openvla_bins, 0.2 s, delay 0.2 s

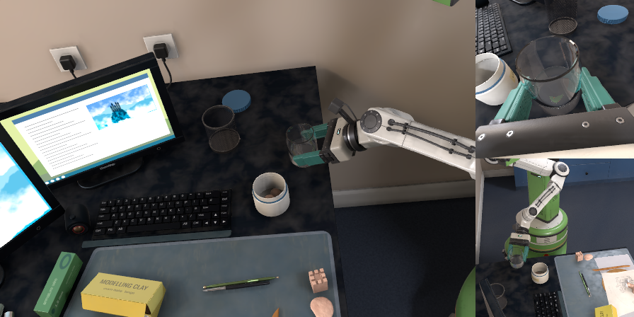R 157 -26 1215, -75 17 65, 30 -78 55, 68. Camera 993, -16 -64 -75

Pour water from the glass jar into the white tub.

121 129 117 127 129 100 158
